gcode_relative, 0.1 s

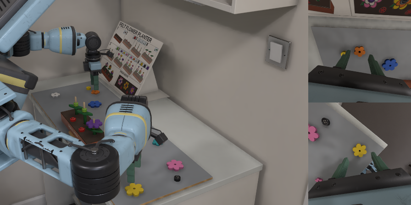R 377 -391 84, 0 0 -100, -78 -62 0, 68. L 673 285 50, 0 0 -100, -35 -94 0, 54. Base. Camera -214 -1161 784, 59 68 -44, 76 -65 1

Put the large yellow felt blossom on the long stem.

T1 G91 G1 X-0.2 Y-0.2 Z-6.8
